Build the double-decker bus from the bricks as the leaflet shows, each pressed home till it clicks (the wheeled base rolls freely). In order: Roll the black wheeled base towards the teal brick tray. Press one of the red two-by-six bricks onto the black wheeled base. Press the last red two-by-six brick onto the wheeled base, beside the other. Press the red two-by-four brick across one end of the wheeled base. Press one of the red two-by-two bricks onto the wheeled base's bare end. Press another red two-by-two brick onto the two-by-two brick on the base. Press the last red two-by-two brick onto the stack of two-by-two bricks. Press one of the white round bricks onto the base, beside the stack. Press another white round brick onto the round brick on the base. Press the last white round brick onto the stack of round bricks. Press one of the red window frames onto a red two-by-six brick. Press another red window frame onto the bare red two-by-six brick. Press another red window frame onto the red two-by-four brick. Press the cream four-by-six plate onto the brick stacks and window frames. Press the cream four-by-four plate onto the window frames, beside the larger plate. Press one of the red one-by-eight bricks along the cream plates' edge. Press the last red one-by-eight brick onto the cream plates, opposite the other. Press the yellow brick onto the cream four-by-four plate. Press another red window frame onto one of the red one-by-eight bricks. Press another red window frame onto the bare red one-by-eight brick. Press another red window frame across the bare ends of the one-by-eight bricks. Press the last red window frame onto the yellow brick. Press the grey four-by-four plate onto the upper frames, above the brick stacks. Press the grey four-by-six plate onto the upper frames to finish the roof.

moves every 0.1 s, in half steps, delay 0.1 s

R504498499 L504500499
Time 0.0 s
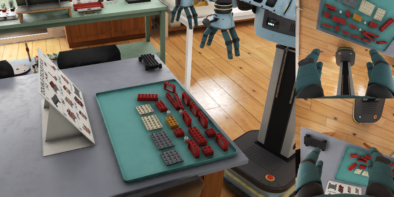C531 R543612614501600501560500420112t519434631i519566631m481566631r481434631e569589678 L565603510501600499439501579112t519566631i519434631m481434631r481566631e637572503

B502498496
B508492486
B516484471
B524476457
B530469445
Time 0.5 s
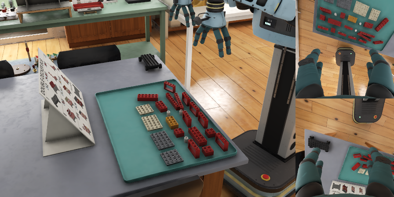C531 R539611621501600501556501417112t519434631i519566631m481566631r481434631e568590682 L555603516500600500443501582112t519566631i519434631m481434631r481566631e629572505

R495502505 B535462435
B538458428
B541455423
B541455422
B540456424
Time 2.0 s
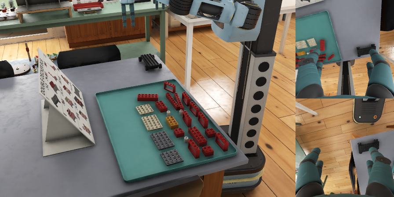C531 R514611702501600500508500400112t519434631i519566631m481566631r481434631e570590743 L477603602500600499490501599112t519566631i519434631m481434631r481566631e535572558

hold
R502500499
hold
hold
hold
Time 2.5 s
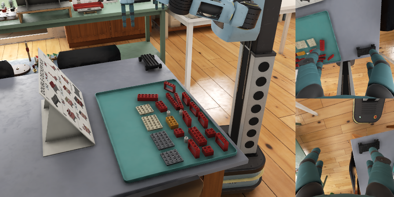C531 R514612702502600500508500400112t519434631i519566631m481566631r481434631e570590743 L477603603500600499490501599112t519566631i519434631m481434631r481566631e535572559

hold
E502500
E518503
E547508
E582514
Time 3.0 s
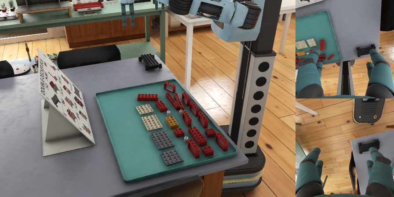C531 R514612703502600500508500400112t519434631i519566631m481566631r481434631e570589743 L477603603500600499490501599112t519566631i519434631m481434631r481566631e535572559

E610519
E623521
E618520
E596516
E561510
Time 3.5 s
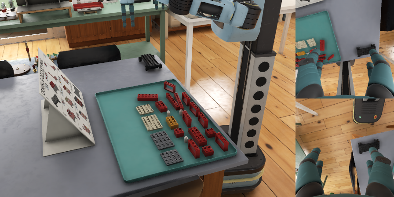C531 R514612702502600500508500400112t519434631i519566631m481566631r481434631e570589743 L477603603500600499490501599112t519566631i519434631m481434631r481566631e535572559

hold
hold
hold
hold
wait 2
R502504490500494500500 L510506483500494500500
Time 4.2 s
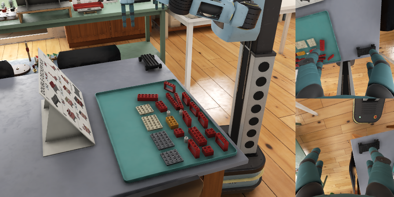C531 R514612703502600500508500400112t519434631i519566631m481566631r481434631e570589743 L477603603500600499490501599112t519566631i519434631m481434631r481566631e535572559

R499510482500486500500 L521512463500486500500e503500444
R493520471500474500500 L535522437500474500500e511498404
R489526460500466500500 L548530414500464500500e520496382
R489532456500460500500 L557538403501458498500
R488534453499458502500 L562540401501456498500
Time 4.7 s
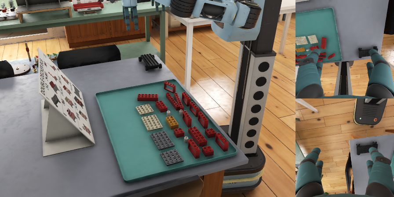C531 R513615699502600500520500402112t519434631i519566631m481566631r481434631e568591742 L481606595500600498479501598112t519566631i519434631m481434631r481566631e536571546

R489534456499456502500 L562538403501456498500
R489534456500458500500 L562536403501456498500
R490534454502458501500 L561538400501456498500
R490532454502458501500e466514483 L559540399501456498500
R490532454499456502500 L559540399501456498500
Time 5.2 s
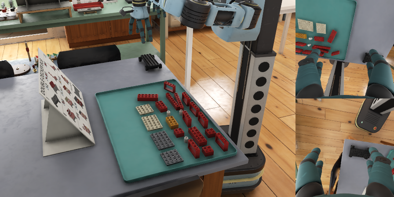C531 R510622690502600501547500412112t519434631i519566631m481566631r481434631e562595739 L493614576500600499450501587112t519566631i519434631m481434631r481566631e545575523

R490532454499456502500t500506500i500494500m500494500r500506500 L561538400499456497500t500494500i500506500m500506500r500494500
R492534455499456502500t500512500i500488500m500488500r500512500 L561538400499456497500t500488500i500512500m500512500r500488500
R492534455500458500500t500512500e469514482 L561536400499456497500t500488500i500512500m500512500r500488500
R489536456500458500500t500511500i500489500m500489500r500511500 L561538400501458498500t500489500i500511500m500511500r500489500e586520436
R489534456500458500500t500503501i500496501m500496501r500504501 L560540397501456498500t500489500i500511500m500511500r500489500
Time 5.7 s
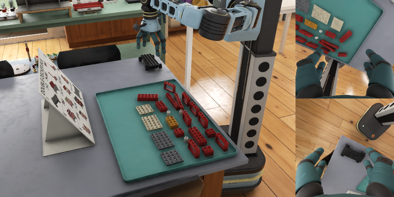C531 R508629681501600501572500430096t519445631i519556632m481556632r481444632e556598736 L504622557500600500427500568096t519556631i519443631m481443631r481557631e560580505

R489534456499458502500t500512501i500481501m500481501r500519501 L557540398499456497500t500489500i500511500m500511500r500489500
R489534456499458502500t500502500i500497500m500497500r500503500 L554540399498456499500t500489500i500511500m500511500r500489500
R489534456499458502500t500512500i500482500m500482500r500518500 L555538402498456499500t500489500i500511500m500511500r500489500
R487534455499458502500t500497499i500504499m500504499r500496499 L555536402498456499500t500489500i500511500m500511500r500489500
R488534453499458502500i500505499m500505499r500495499 L558536401501456498500t500488500i500511500m500511500r500489500
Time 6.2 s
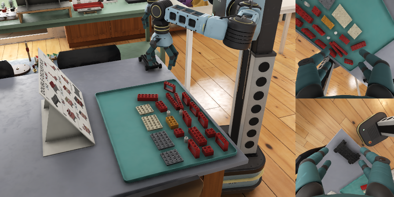C531 R506636672501600502589500454073t519454632i519544632m481544632r481456632e550601731 L515630536500600500410500543065t519540631i519458631m481458631r481542631e579585495

R490534454500456500500 L558536401500458500500t500495500i500511500m500511500r500489500
R490534454500456500500 L559536399498458499500t500495500i500505500m500505500r500495500
R491536456500456500500 L560538402498458499500t500498499i500501499m500501499r500499499
R491536456499458502500 L560538402498456499500t500493498i500507498m500507498r500493498
R490538458499458502500 L560538402498456499500t500499500i500502500m500502500r500498500
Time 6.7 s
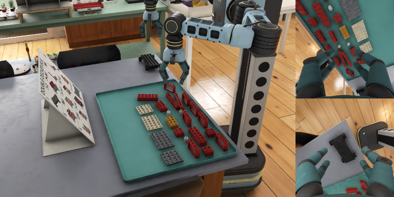C531 R503643663501600502599500483080t519452631i519548632m481548632r481452632e544606725 L526638516501600500401501514043t519529631i519470631m481470631r481530631e598588491

R490540463499458502500 L562538403498456499500e576512506
R492544468499458502500e484514477 L562540403498456499500
R494548473499458502500e492508490 L562538403500456500500e565512512
R496550480499458502500 L559540404500458500500
R497556488500466500500 L552552414500466500500
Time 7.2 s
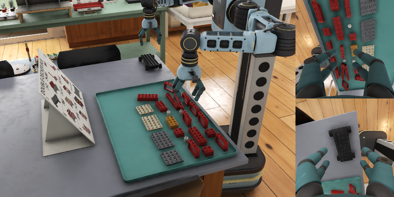C531 R501652655500600502599500513081t519452631i519548631m481548631r481452631e540609720 L537646496501600501401501483040t519528631i519472631m481472631r481528631e614590492

R499556493500476500500 L546568428498476499500
R499552497 L530578452
R500544500 L518576475
R501536503499498502500 L509564491
R501526503 L504548500
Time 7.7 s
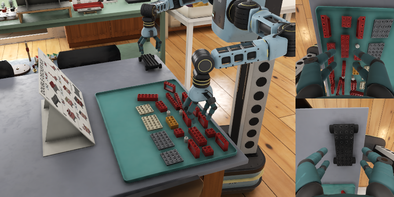C531 R501662653500600502596500529081t519452631i519548631m481548631r481452631e540612718 L545659483501600501406501467040t519528631i519472631m481472631r481528631e620590493

R501514503 L502528501
hold
hold
hold
hold
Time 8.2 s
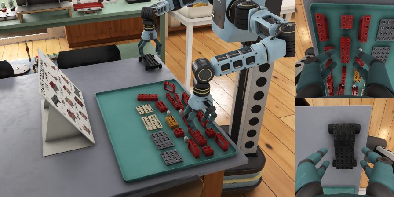C531 R501666653499600502596500530081t519452631i519548631m481548631r481452631e540613718 L546666482501600501406501467040t519528631i519472631m481472631r481528631e618590493

hold
hold
R503500503 L503496503
hold
hold
L501498503
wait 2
R501516503
R501532503
R499546502
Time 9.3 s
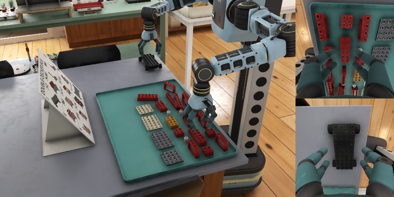C531 R501666653499600502596500529081t519452631i519548631m481548631r481452631e541613719 L546666482501600501406501467040t519528631i519472631m481472631r481528631e619590493

R499548502498500499500
R499542502
R500532500
R500520500
hold
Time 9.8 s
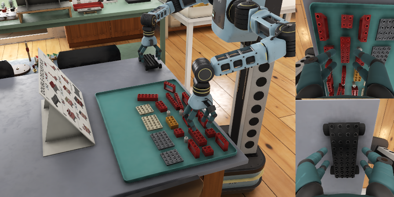C531 R500675653500600501596500529081t519452631i519548631m481548631r481452631e541616718 L546666482501600501406501467040t519528631i519472631m481472631r481528631e619590493

hold
Rt500505500i500495500m500495500r500505500
Rt500511500i500489500m500489500r500511500
Rt500511500
Rt500502500i500497500m500497500r500503500
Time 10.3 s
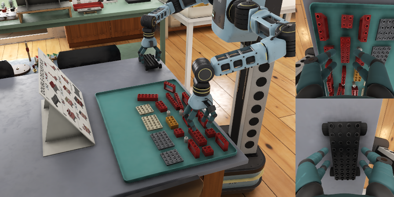C531 R500676653500600501596500530073t519456631i519545632m481545632r481455632e541616717 L546666482501600501406501467040t519528631i519472631m481472631r481528631e619590493

Rt500506499i500490499m500490499r500510499
Rt500511498i500482497m500482497r500517497
Rt500515498i500478496m500478496r500522496
Ri500480497m500480497r500520497
Rt500510499i500484498m500484498r500516498
Rt500508499i500487498m500487498r500513498
Rt500506500i500489499m500489499r500510499
Rt500505500i500491499m500491499r500509499
hold
R503498497t500507499i500490499m500490499r500510499
R507498485t500508499i500488499m500488499r500513499
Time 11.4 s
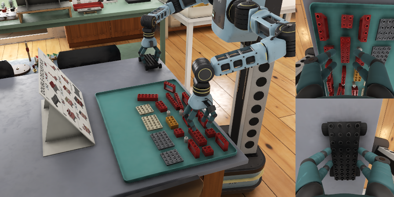C531 R500676653500600501596500529059t519462631i519537631m481538631r481462631e542616718 L546666482501600501406501467040t519528631i519472631m481472631r481528631e619590493

R512498468i500487499m500487499
R516498450i500488499m500488499
R521500435r500512499
R524500427t500507500i500489499m500489499r500511499
R527498426t500506500r500510499
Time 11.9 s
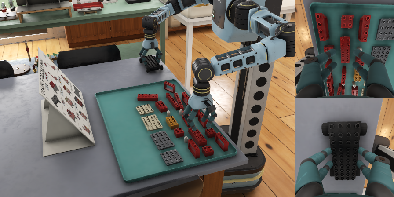C531 R502676646500600501596500530059t519463631i519538631m481538631r481463631e539618713 L546666482501600501406501467040t519528631i519472631m481472631r481528631e619590493

R527498426i500490499m500490499
R526498428
R526498428t500507499i500489499m500489499r500511499
R524496432
R521496439
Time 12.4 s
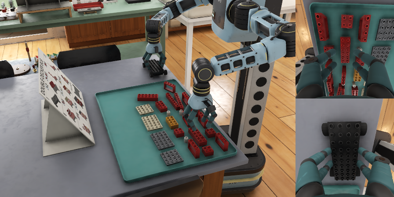C531 R507676631500600501596500529059t519462631i519538631m481538631r481463631e535621703 L546666482501600501406501467040t519528631i519472631m481472631r481528631e619590493

R518496451
R515498463
R512498474
hold
hold
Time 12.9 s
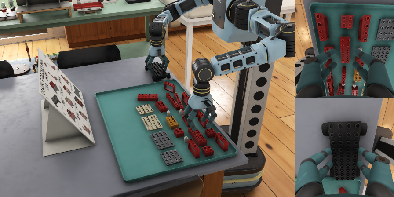C531 R510676621500600501596500529059t519463631i519538631m481538631r481463631e533623694 L546666482501600501406501467040t519528631i519472631m481472631r481528631e619590493

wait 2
Rt500503500i500495500m500495500r500505500
Rt500501500i500501500m500501500r500501500
Rt500498500i500502500m500502500r500498500
Rt500496500i500504500m500504500r500496500
Rt500489500i500509500m500509500r500489500
Ri500509500
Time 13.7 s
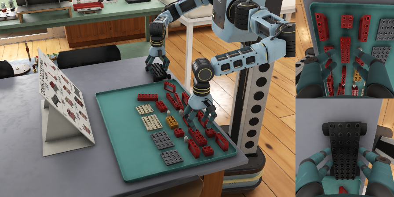C531 R511676620500600501596500530065t519460631i519541631m481541631r481460631e532623694 L546666482501600501406501467040t519528631i519472631m481472631r481528631e619590493

Rt500494500i500506500r500493500
hold
R504490502m500501500
R504474502
R502450505
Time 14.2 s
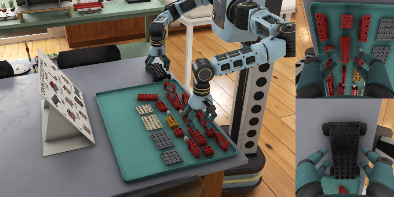C531 R511675620500600501596500530080t519452631i519548631m481548631r481452631e532623694 L546666482501600501406501467040t519528631i519472631m481472631r481528631e619590493

R497426512
R491414529
R483416552
R478430573
R476444592
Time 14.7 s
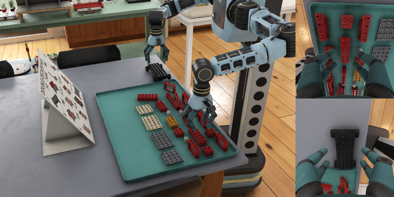C531 R509661625499600501596501530080t519452631i519548631m481548631r481452631e531618697 L546666482501600501406501467040t519528631i519472631m481472631r481528631e619590493

R474454602
R474464607
R474470607
R471474608
R468476609
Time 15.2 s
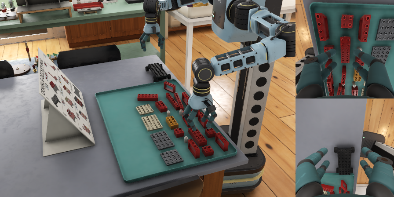C531 R504653645499600500596500530080t519452631i519548631m481548631r481452631e535612712 L546666482501600501406501467040t519528631i519472631m481472631r481528631e619590493

R468478609
R467478608
R467478606
R470478601
R475480590
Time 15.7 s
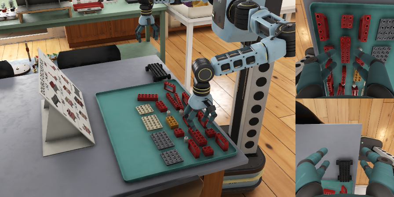C531 R497648666500600500596500530080t519452631i519548631m481548631r481452631e543607724 L546666482501600501406501467040t519528631i519472631m481472631r481528631e619590493

R480482572
R487486553
R493490534
R496494518
hold
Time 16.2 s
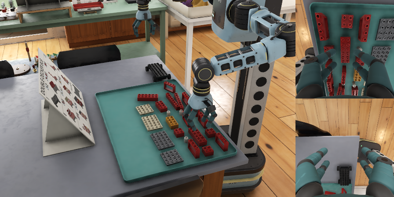C531 R493645678500600501596500530080t519452631i519548631m481548631r481452631e548603730 L546666482501600501406501467040t519528631i519472631m481472631r481528631e619590493

hold
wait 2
L501506503
L499514502
L499528502
L499536502
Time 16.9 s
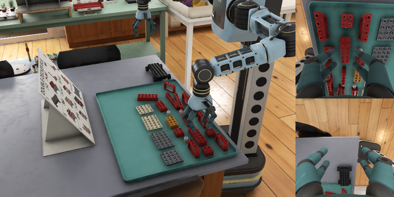C531 R493645679500600501596500530080t519452631i519548631m481548631r481452631e548603730 L545667483501600501406501467040t519528631i519472631m481472631r481528631e618590493

L499542502
L500542500
L501540503
L501534503
L503526503
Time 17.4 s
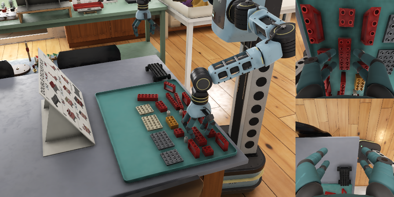C531 R493645679500600501596500530080t519452631i519548631m481548631r481452631e548603730 L545676483501600501406501467040t519528631i519472631m481472631r481528631e615590492

L501518503
hold
hold
L502500501
Lt500494500i500507500m500507500r500493500
Lt500497499i500505499m500505499r500495499
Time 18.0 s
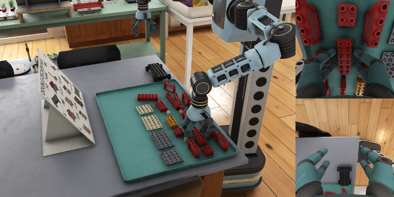C531 R493645679500600501596500530080t519452631i519548631m481548631r481452631e548603730 L545679483501600501406501467040t519528631i519472631m481472631r481528631e613591492

Lt500489497i500517495m500517495r500483495
Lt500495500i500505500m500505500r500495500
Li500504501m500504501r500496501
Lt500497501i500497501m500497501r500503501
Lt500496499i500505499m500506499r500495499
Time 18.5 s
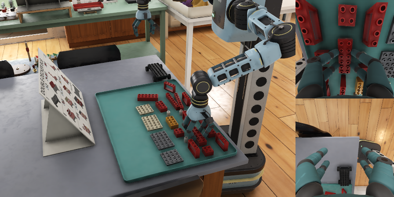C531 R493645679500600501596500530080t519452631i519548631m481548631r481452631e548603730 L545678483501600500406501467026t519521631i519479631m481479631r481521631e614590492

Lt500486495i500522492m500522492r500478492
Lt500478490i500535483m500535483r500465483
Lt500476489i500536480m500536480r500464480
R502498501
Li500534481m500534481r500466481
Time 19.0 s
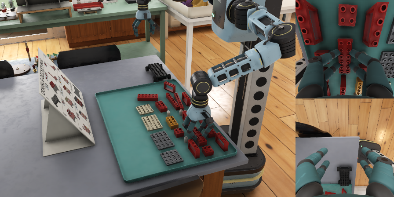C531 R493645679500600501596500530080t519452631i519548631m481548631r481452631e548603730 L545678483501600500406501467019t519518630i519482630m481482630r481518630e614591492

Lt500478490
L502490501i500533481m500533481r500467481
L503470499i500533482m500532482r500467482e514504504
L500440500t500479491i500532483
L498406505t500480491i500531483m500531483r500469483
L493394525
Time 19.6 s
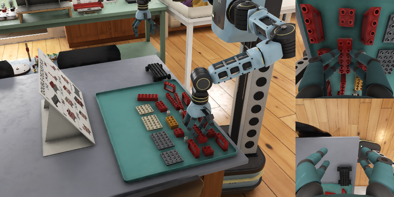C531 R493645679500600501596500530080t519452631i519548631m481548631r481452631e548603730 L545673483501600500406501467018t519517630i519483630m481483630r481517630e615591492

L485400557i500531484m500530484r500469484
L478426589i500530484
L471454612r500470484
L468476624
L466490629
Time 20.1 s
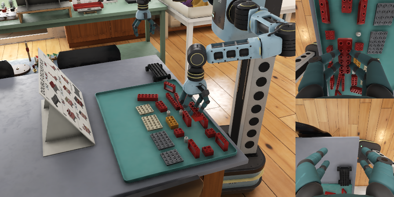C531 R493645679500600501596500529080t519452631i519548631m481548631r481452631e548603730 L541657497501600500406500467018t519517630i519483630m481483630r481517630e617590493

L465496631
L466498634
L468498635
L468498635502502501500e403502500
L468498635
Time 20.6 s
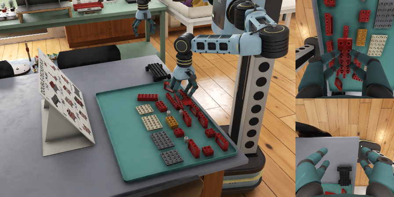C531 R493645679500600501596500530080t519452631i519548631m481548631r481452631e548603730 L534656523501600500406501467018t519517630i519483630m481483630r481518630e604590491

Re498494499 L466498634e384496513
L467500632
L466498629
L466496629
L467494630
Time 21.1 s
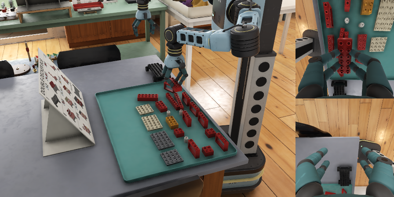C531 R493645679500600501596500529080t519452631i519548631m481548631r481452631e548603730 L526656549501600500405501468018t519517630i519483630m481483630r481518630e582590494

L467496630e379498564
L468498628
L466498628
L467498626
L465498627502502501500
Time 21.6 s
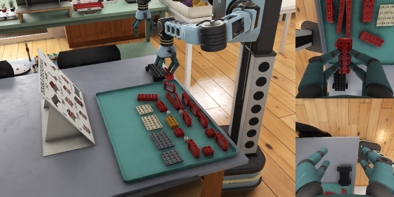C531 R493645679500600501596500530080t519452631i519548631m481548631r481452631e548603730 L519656575501600500405501468018t519517630i519483630m481483630r481518630e558590506

L466498629
L465498631
L465500631
L463506630
L465516627e454510622
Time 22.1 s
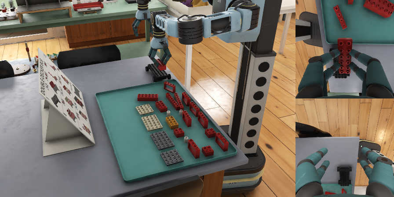C531 R493645679500600501596500530080t519452631i519548631m481548631r481452631e548603730 L512656601502600499405501468018t519517630i519483630m481483630r481518630e540592528

L470532609
L478550582
L488558552
L496556524
L499540508
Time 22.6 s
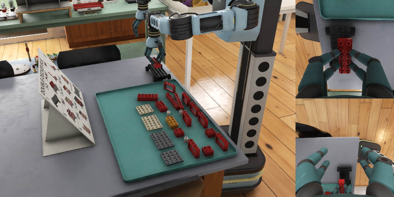C531 R493645679500600501596500530080t519452631i519548631m481548631r481452631e548603730 L507664620502600499405502468018t519517630i519483630m481483630r481518630e534595548

hold
L501510498
hold
hold
hold
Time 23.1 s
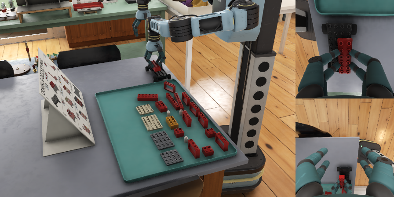C531 R493645679500600501596500530080t519452631i519548631m481548631r481452631e548603730 L507668621501600500405501468018t519517630i519483630m481483630r481518630e534598550

hold
hold
L503498497
L502498495
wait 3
L503500499
L503504499
L502508501501502498500
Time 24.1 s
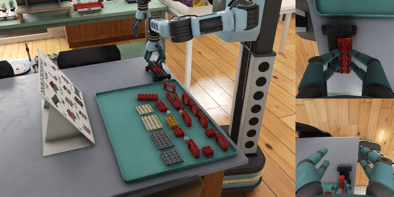C531 R493645679500600501596500530080t519452631i519548631m481548631r481452631e548603730 L507668620501600500405501468018t519517630i519483630m481483630r481518630e534598549

L502510501
L501510498
L501508498
L501506498
L503504499
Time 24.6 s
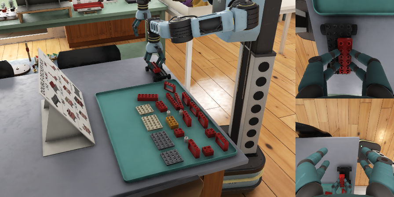C531 R493645679500600501596500530080t519452631i519548631m481548631r481452631e548603730 L506670620502600500405502469018t519517630i519483630m481483630r481518630e534599550

L503504499
L503504499
hold
L503506499
L501508498
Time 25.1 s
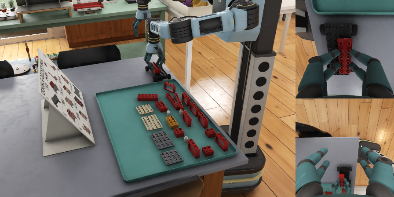C531 R493645679500600501596500530080t519452631i519548631m481548631r481452631e548603730 L506671620502600501405502469018t519517630i519483630m481483630r481518630e534599550

hold
L501510498i500531483m500531483r500469483
L501512498
hold
L501500498
